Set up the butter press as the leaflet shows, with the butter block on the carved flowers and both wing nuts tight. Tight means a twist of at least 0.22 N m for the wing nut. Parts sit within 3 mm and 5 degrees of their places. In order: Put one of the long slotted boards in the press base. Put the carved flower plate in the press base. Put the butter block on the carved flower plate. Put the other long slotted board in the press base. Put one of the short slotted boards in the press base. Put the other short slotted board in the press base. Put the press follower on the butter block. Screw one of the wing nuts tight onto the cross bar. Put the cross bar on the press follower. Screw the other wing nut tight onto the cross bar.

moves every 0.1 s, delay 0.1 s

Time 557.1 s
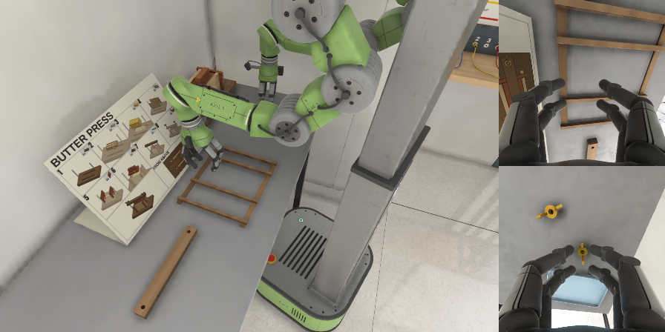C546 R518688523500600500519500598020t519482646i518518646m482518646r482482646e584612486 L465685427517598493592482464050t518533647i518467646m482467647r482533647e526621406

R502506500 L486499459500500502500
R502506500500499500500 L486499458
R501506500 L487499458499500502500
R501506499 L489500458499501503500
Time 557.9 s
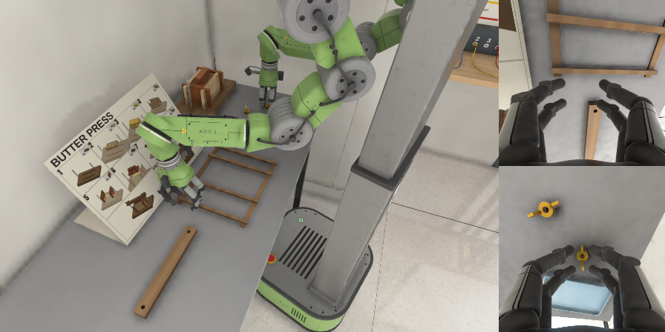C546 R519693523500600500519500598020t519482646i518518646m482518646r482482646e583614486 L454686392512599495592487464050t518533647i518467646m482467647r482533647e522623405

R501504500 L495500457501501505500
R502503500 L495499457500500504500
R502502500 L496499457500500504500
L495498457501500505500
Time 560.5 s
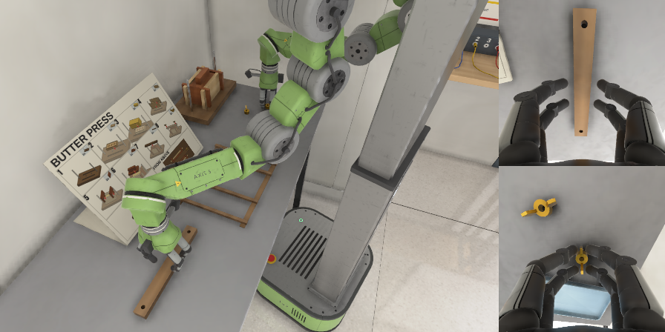C546 R519695523500600500518500598008t519488646i518512646m482512646r482489646e583615486 L449689354499600500592500462045t518530647i518470646m482470646r482529646e513625397

Rt500504500i500495500m500495500r500505500 L501513500
Rt500504500i500495500m500495500r500505500 L500512500r500501500
Rt500504500i500495500m500499500r500501500 L501511500500500500500
Rt500505497i500492496m500491496r500509496 L501509500
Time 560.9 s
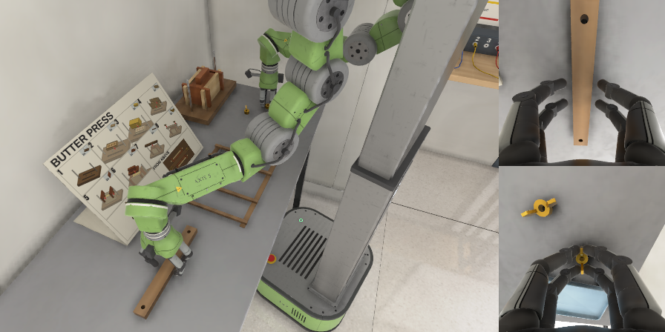C546 R519695523500600500518500598001t519492647i518509647m482509647r482491647e583615486 L449695353500600500592500462045t518531647i518469646m482470647r482531646e512627397

Rt500517490i500475485m500474484r500526484 L501506500
Rt500527482i500462471m500460471r500539471 L501503500
Rt500530480i500459468m500458467r500542467
Ri500460469m500459468r500541468
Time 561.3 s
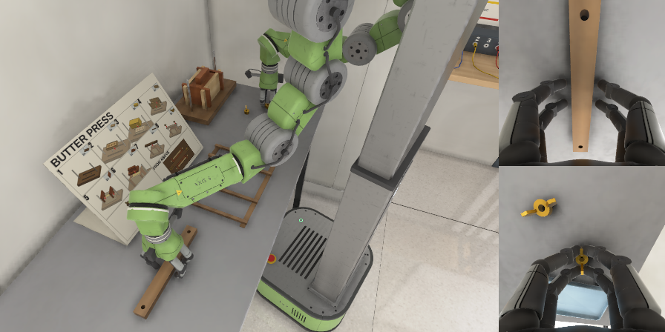C546 R519695523500600500518500598000t519493645i518507645m482507645r482493645e583615486 L449697353500600500592500462045t518531647i518469646m482470647r482531646e512627397

Rt500528481m500460469 L501499500
hold
Lt500497500i500502500m500503500r500498500
Lt500495500i500504500m500505500r500495500
Lt500495500
Lt500495500i500504500m500505500r500495500
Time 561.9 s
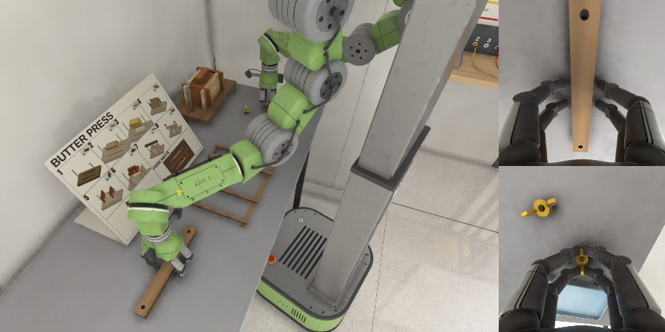C546 R519695523500600500518500598000t519494645i518507645m482507645r482494645e583615486 L449697353500600500592500462040t518527647i518472646m482473647r482528646e512627397

Lt500495500i500504500m500505500r500495500
Lt500495500i500504500m500505500r500495500
Lt500495500i500504500m500505500r500495500
Lt501500500i500504501m500500499r500495500
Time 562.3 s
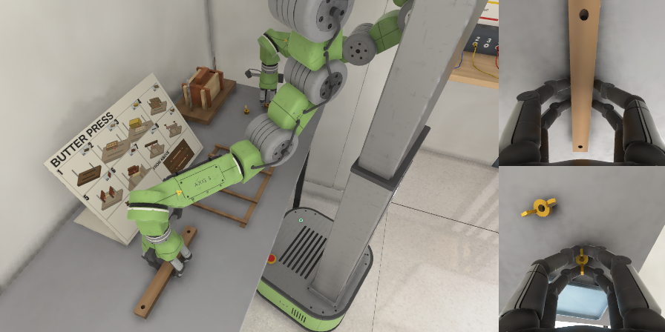C546 R519695523500600500518500598000t519494645i518507645m482507645r482494645e583615486 L449697353500600500592500462030t518522647i518476646m482477647r482522647e512627397

Lt500498499i500501500m500502499r500499499
Lt500488495i500515495m500518494r500484494
Lt500477490i500530486m500532486r500470486
Lt500471486i500538479m500540478r500462479
Li500537480m500539479
Lt500473487i500537481r500463480
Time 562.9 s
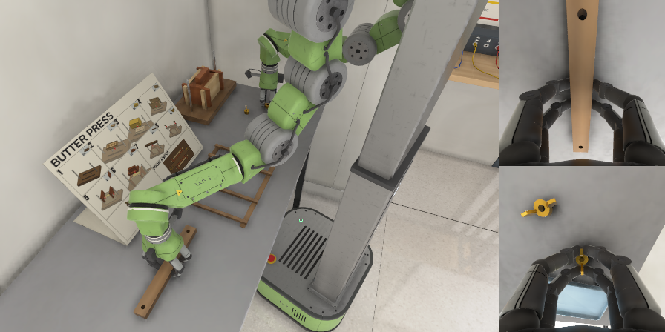C546 R519695523500600500518500598000t519494645i518507645m482507645r482494645e583615486 L449697353500600500592500462025t518520646i518478645m482479646r482520646e512627397

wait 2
L501497500
L501494500
L501489500
L501485500
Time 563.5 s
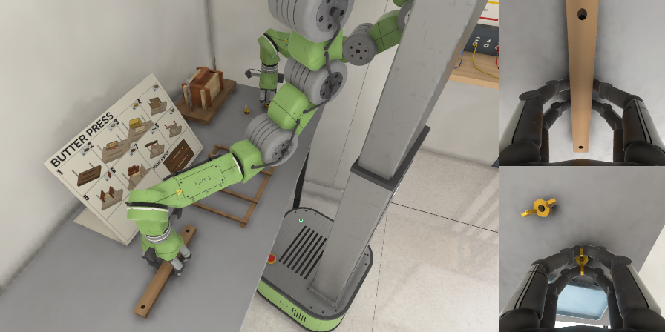C546 R519695523500600500518500598000t519494645i518507645m482507645r482494645e583615486 L449696353500600500592500462025t519520646i518478645m482479646r482520646e513626397

L501482503
L502481508500500499500
L503484516499500497500
L503488524499500496500
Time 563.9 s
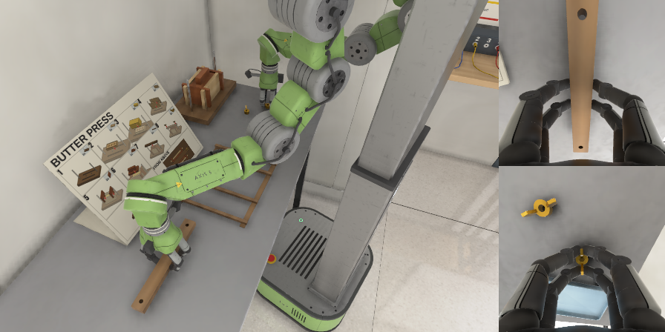C546 R519695523500600500518500598000t519494645i518507645m482507645r482494645e583615486 L449688355500600499592499462025t519520646i518478645m482479646r482520646e514625398

L503492531498499495500
L503495536498499494500
L505497539498500494500
L506498541498500494500
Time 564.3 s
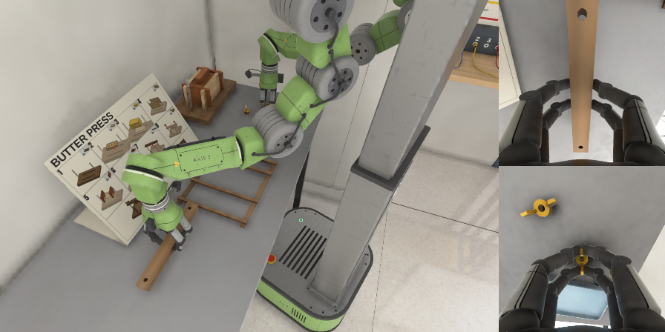C546 R519695523500600500518500598000t519494645i518507645m482507645r482494645e583615486 L451686369508600496592491463025t519520646i518478645m482479646r482520646e517623402

L506498541498500494500
L506498542498500494500
L506499543499499494500
L506499544499499494500
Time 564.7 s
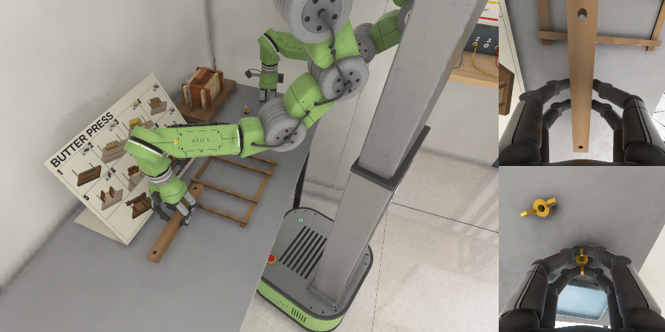C546 R519695523500600500518500598000t519494645i518507645m482507645r482494645e583615486 L453685387516598491591482463025t519520646i518478645m482479646r482520646e519621405

L507498543499500494500
L509498542499500495500
L510498541
L511498542500500498500e501497504
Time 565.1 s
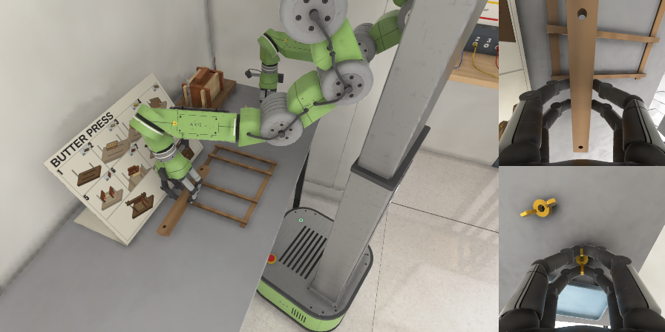C546 R519695523500600500518500598000t519494645i518507645m482507645r482494645e583615486 L457684405523597489590474465025t519520646i518478645m482479646r482520646e518618407

L513498541500500497500e500498504
L513498541
L513498541501499498500
L514498541
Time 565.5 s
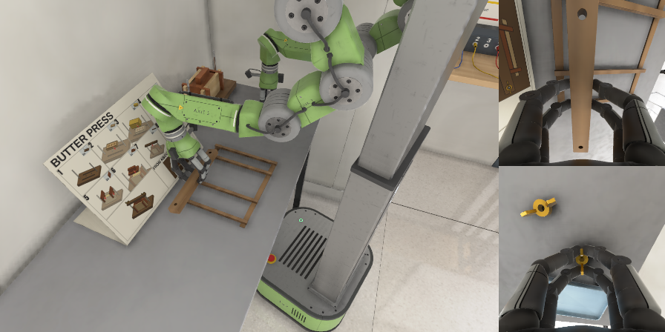C546 R519695523500600500518500598000t519494645i518507645m482507645r482494645e583614486 L462683422526596487589471465025t519520646i518478645m482479646r482520646e518617408

L512496540
L511494540
L509493540501500500500
L508492540502500502500
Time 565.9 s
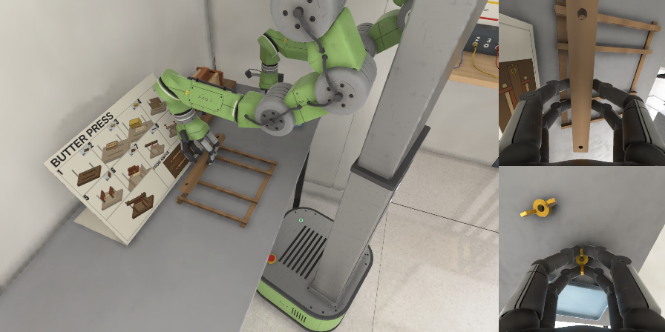C546 R519695523500600500518500598000t519494645i518507645m482507645r482494645e583614486 L467682439527596488589471465025t519520646i518478645m482479646r482520646e516614411

L507490540502500503500
L507487540502500504500
L506486540503500505500
L505485540503500505500e496498511
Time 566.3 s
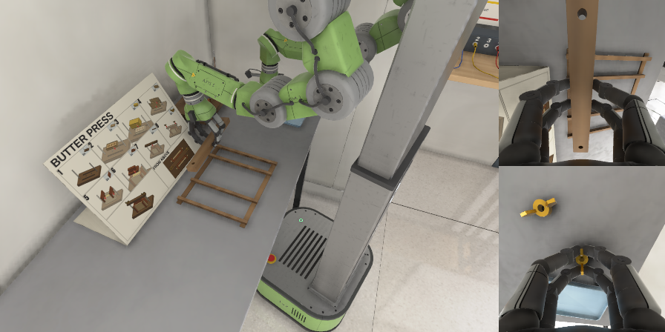C546 R519695523500600500518500598000t519494645i518507645m482507645r482494645e583614486 L470678456522597489590476464025t519520646i518478645m482479646r482520646e515612415

L505486539503500505500e495498513
L505486538503500505500e494496514
L503485538503499504500e493494516
L501483538502500504500i501537480m501538480r501463480e492494519
